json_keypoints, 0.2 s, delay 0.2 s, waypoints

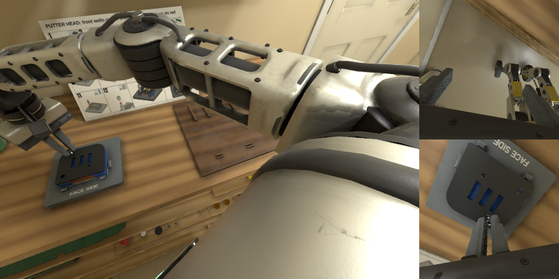R 540 36 70, 0 0 -100, -37 93 0, 8. L 310 342 224, 0 0 -100, -7 -100 0, 110. Base. Head -44 51. Camera 95 -52 430, 46 -43 -78, -69 -72 0
{"right": {"points": [540.0, 36.4, 190.2, 545.1, 23.3, 70.2, 534.8, 49.5, 70.2]}, "left": {"points": [310.5, 341.7, 344.0, 305.9, 277.1, 223.8, 314.9, 406.8, 224.1]}, "base": [0.0, 0.0, 0.000], "head": [-0.762, 0.890]}

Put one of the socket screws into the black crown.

{"right": {"points": [539.5, 36.1, 187.5, 543.2, 26.5, 67.5, 535.9, 45.1, 67.5]}, "left": {"points": [310.8, 340.7, 344.2, 306.1, 276.1, 224.1, 315.1, 405.8, 224.3]}, "head": [-0.759, 0.889]}
